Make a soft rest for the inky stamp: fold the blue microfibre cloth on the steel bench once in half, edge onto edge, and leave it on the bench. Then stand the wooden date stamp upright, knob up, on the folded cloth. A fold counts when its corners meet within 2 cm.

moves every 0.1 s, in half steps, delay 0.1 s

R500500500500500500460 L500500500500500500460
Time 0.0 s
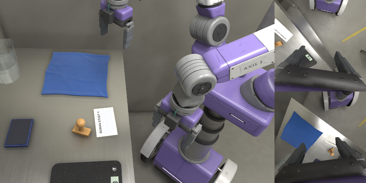C548 R495627418500600500578500437094e555548458 L540643337500600500577500437094e609562357

R490508499500504500460 L491506510500504502460
R476520497500510502460 L481514525498508502460
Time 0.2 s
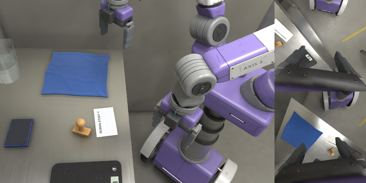C548 R494628417500600500576500435078e555549457 L539644338499600500576501435094e608562357

R458534496498516504460 L465522544498514504500
R442544495498520506460 L454528559498520506500
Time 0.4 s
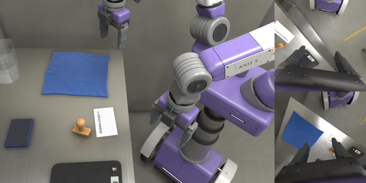C548 R489632417498600499572501430053e552550455 L535646343498600499572501431071e606563359

R434550492498522506471 L448534569496522508460
R430554490498526506500 L444538573495524510464
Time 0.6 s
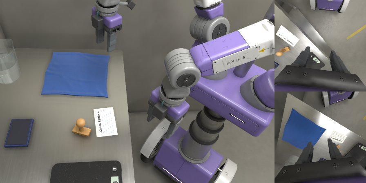C548 R483636416497600499567502426033e546552452 L531649349495600498568502426050e603564361

R428556492496526506500 L444538575495526510500
R428558492496526508500 L442536575495526510500
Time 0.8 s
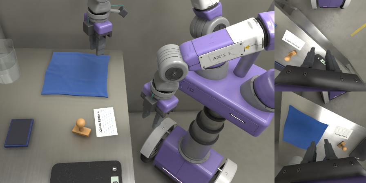C548 R476642415495600498560502420028e540555449 L525653357492600497560502420028e598566365

R428558492498526508500 L442536575495524510500
R428556492498526508500 L442538575497524510500
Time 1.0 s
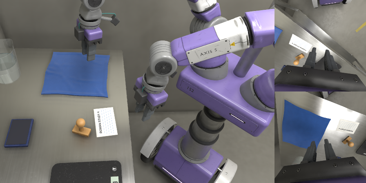C548 R466650414491600498549502413028e534559446 L517658367487599496551503414028e594569368

R428556490496528506500 L444538575498526508500
R426558492496528506500 L444536575496526508500
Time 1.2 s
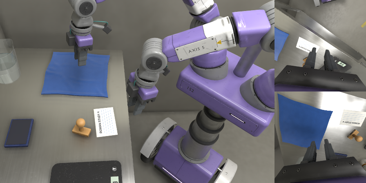C548 R460654413490599498542502409028e528564443 L512662373485599497544503410028e589573372

R426558492498526508500 L441536577495524510500
R428556492498526508500 L443538577495524510500
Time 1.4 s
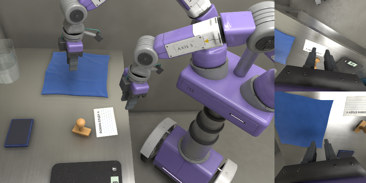C548 R452661413487599498533502406028e522570439 L506665382482598496536503407028e585577376

R430554492498524508500 L444538575495524510500
R432554492498524506500 L444540575495526510500
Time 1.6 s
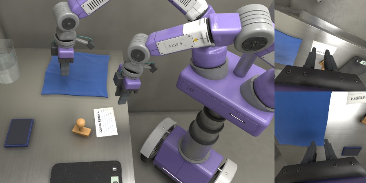C548 R445667412485599498524502403028e517577436 L500670390478597496527502404028e581583381

R434552494498522506500 L446540573498524508500
R436550494498520506500 L448538567498522508500
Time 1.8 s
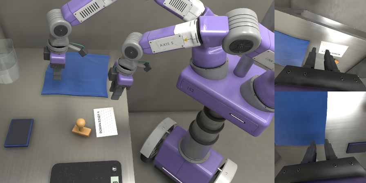C548 R436674411483598499514501401028e513585433 L493675400474597498516502401028e577589386

R442544493498518506500 L454534559498520508500
R450538493498514504500 L463532552498516508500
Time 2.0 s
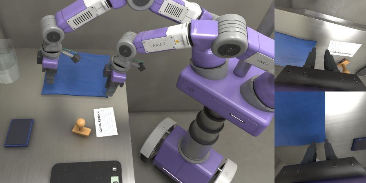C548 R430678410481598499508501400028e509593431 L488679406472596499509501400028e574596390

R460530496498510504500 L472526538498512506500
R470524496498508504500 L478520529498510504500
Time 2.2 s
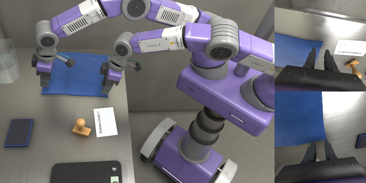C548 R427681410480598499505500400028e507600430 L486681409470596499505500400028e573601393

R482514497500506502500 L485512517
R492506498 L493504510500504502500
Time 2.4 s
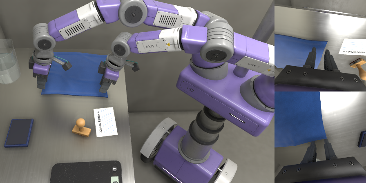C548 R425683410480598500502500400028e506604429 L484682411470595499503500400028e572605395

hold
L502500500500500500500
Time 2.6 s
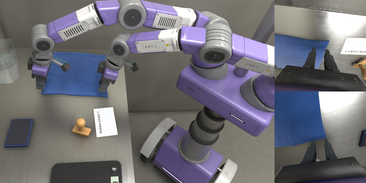C548 R424683410480598500502500400028e506605429 L484682411469595499502500400028e572605395

hold
hold
R500508498 L498508498
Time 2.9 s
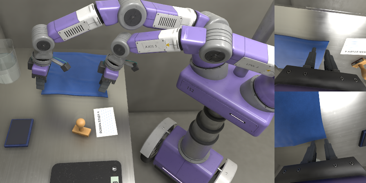C548 R424683410480598500502500400028e506605429 L484682411469595499502500400028e572605395

R498522494498498500500 L498522494500498500500
R498532492 L498532494
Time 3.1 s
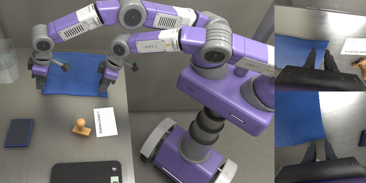C548 R424685409480598499503500400028e506606428 L484684411469595499503500400028e571606395

R498532494 L498532496
R500524496500500502500 L500526498
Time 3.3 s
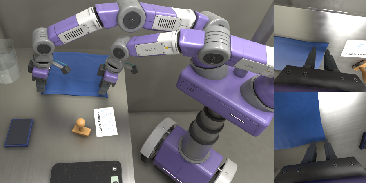C548 R424689408480598499503499400028e505609428 L484688410469595499503500400028e571609395

R500516500 L502518498
R502510500 L500510498
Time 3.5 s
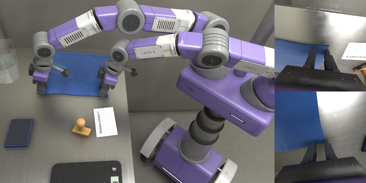C548 R424690408479598499503499400028e505609428 L484689410469595499503500400028e571609395

R500510500
hold
